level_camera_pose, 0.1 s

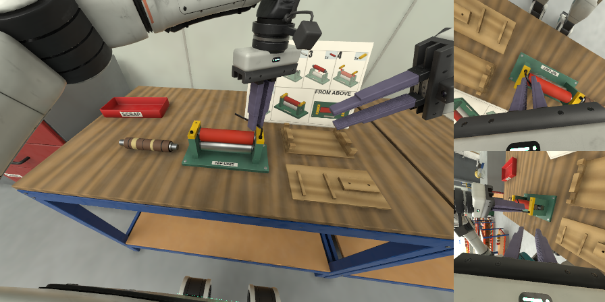R 233 173 269, -82 57 8, 56 82 -6, 30. L 75 231 327, -2 100 -2, -88 -2 -48, 11. Base. Head 6 46. Camera 376, 0 71 70, 100 0 0
R558543317418557508556582494030 L519558332498600498412498452011 B500500500 E500500

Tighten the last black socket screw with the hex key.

R558543318418557508556582494030 L520558333500600500414500449000
